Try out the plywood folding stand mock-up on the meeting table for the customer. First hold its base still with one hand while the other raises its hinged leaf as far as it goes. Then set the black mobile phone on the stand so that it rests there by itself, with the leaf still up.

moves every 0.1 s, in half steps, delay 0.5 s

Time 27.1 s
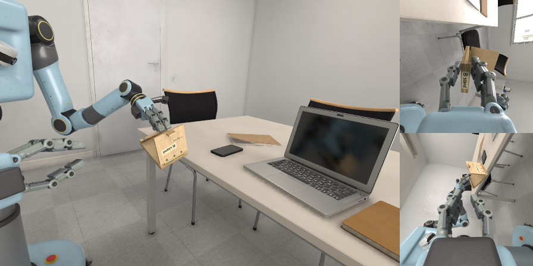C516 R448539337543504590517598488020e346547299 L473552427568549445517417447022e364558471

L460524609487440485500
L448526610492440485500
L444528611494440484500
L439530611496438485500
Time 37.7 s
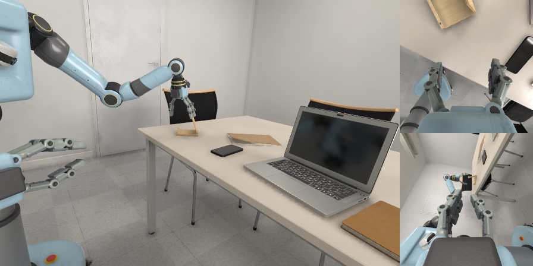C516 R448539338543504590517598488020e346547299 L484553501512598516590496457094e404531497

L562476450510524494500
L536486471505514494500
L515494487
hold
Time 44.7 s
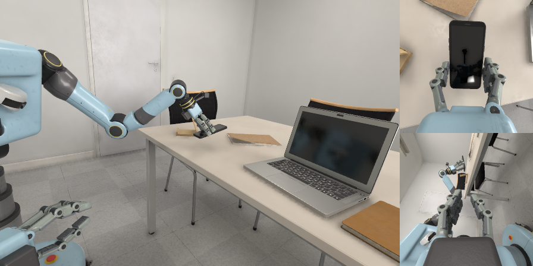C516 R448569337542504590517598488020e345576296 L511566490558579521542493410072e412564485

hold
hold
hold
L497496501
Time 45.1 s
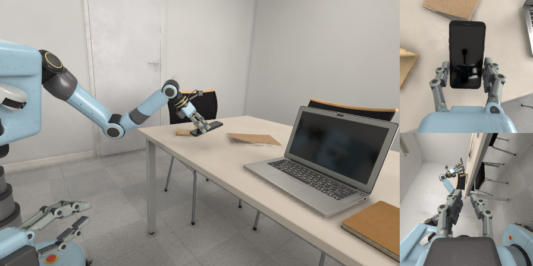C516 R448569337543504590517598488020e345576296 L507564492562576520538493408072e408566491

hold
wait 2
L500496500
R500490500e502494501 L500488500501500498500e499492497
R500480500e501482503 L498478499e499482497
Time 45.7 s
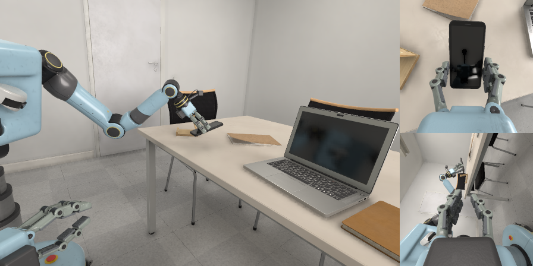C516 R448569337543504590517598488020e345576296 L507564492562576520538493408072e408566491

R497468501e502470505 L498466499e497468496
R497460501e501462507 L498458499e497456496
R500450500e502456505 L498448499e497450496
R500442500499500497500e504452502 L498440499e500446496
R498442499e502452501 L498440499e502446496
R498448499500500500500e501454503 L500446500e500448496
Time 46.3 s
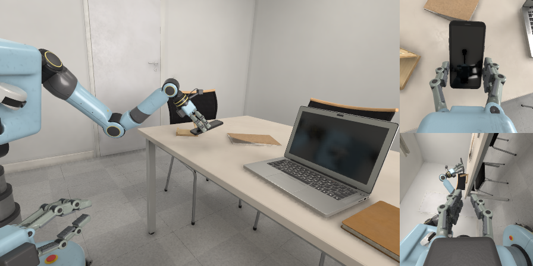C516 R448567337543504590517598488020e345575296 L507562492562576520538494408072e408564491

R498454499e502456505 L498452499e497452496
R500458500e501458507 L498456499e495454497
R500456500e502456505 L497454501e495454497
R500454500e502456505 L499454502e496452498
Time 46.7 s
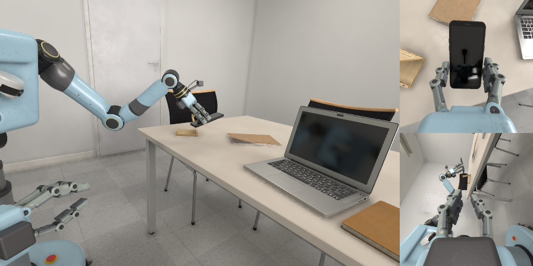C516 R448558338543503590518598488020e346566297 L507552492562576520538493408072e408555490

R497454501e500456504 L499454502e496452498
R497454501e500456504 L498454499e497454496
R498458499e500456504 L498456499e495454497
R500456500e502454505 L498454499e497452496
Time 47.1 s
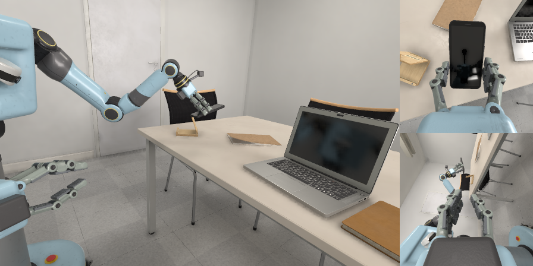C516 R448548337543503590518598488020e346557297 L507542492562576520537493408072e408545489

R500454500e502454505 L500454500e496452498
R500454500e503454504 L498452499e497452496
R498456499e501454503 L498454499e496452498
R498454499e501454503 L498452499e497452496
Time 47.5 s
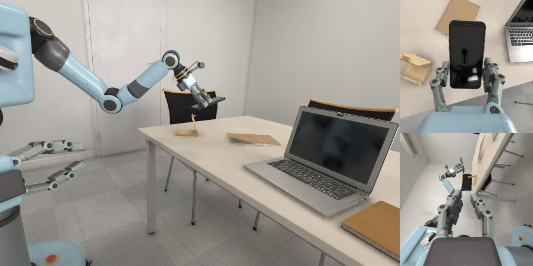C516 R448539338543503590518598488020e346548298 L507533492562576520538493408072e407535488

R497456501e501454503 L500456500e497452496
R500454500e503454504 L500454500e496452498
R500454500e501454503 L498454499e498452499
R500454500e501454503 L498452499e498452499
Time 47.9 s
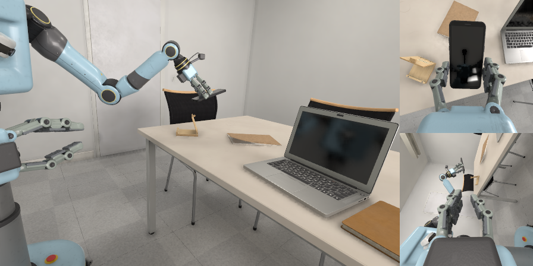C516 R448530337543503590518598488020e346539299 L507525492562576520538493408072e406525488

R497460501e500456504 L497458501e496454498
R498468499e501456507 L499466502e494458499
R500478500e500470504 L499478502e494470499
R500488500e501484503 L498488499
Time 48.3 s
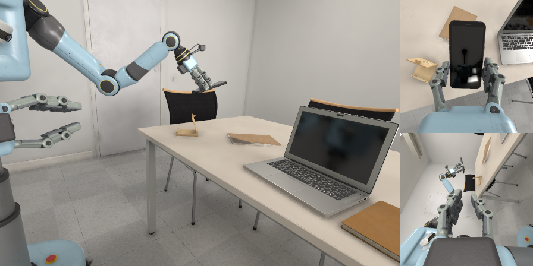C516 R448521337543503590518598488020e346530300 L507516492562576520538493408072e406516487

L498496499
hold
hold
hold
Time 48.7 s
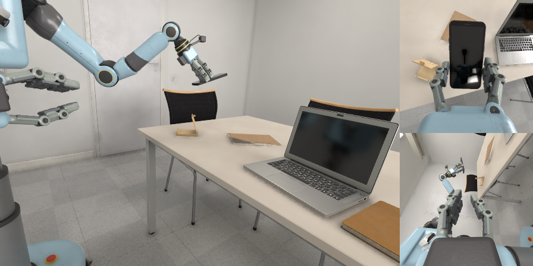C516 R448513337542503590518598488020e346521301 L507508492562576520538493408072e405507487

hold
L491510505501502498500
L482528509503506495500
L471556519505510489500
L459576525505516485500
